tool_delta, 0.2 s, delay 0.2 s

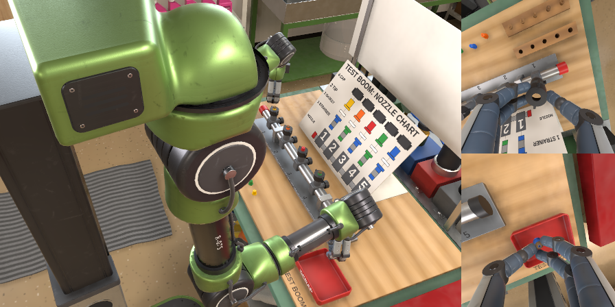R 301 943 586, 2 99 -16, 10 -16 -98, 0, tips 0 -10 144, 12 12 146, -12 2 145. L 174 860 1154, 0 100 0, 12 0 99, 23, tips 0 20 144, 12 -20 146, -12 -21 146. Base. Camera 1904, 2 70 71, 100 -3 0

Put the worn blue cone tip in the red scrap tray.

R496508528500501495500t500505498i500491497m500500500 L532562499500500486485t500478491i500519493m500522491 B500500500
